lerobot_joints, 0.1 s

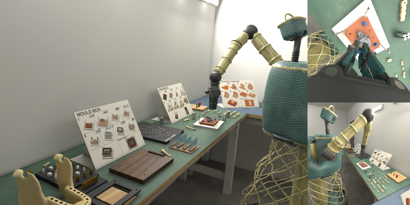R joints 137 8 42 121 -54 -42 24, 559 40 1013, 0 -1 -100, 77 -63 1, 10. Torso joints 682. Base. Camera -273 1917 1487, 58 -78 -22, -79 -61 4
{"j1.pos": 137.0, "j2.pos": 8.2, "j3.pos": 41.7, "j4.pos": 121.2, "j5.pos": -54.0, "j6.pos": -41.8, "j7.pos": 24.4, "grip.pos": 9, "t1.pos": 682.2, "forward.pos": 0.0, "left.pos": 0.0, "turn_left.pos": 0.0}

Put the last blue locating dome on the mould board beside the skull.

{"j1.pos": 136.2, "j2.pos": 4.8, "j3.pos": 43.4, "j4.pos": 121.3, "j5.pos": -53.9, "j6.pos": -40.0, "j7.pos": 25.4, "grip.pos": 0, "t1.pos": 681.2, "forward.pos": 0.0, "left.pos": 0.0, "turn_left.pos": 0.0}
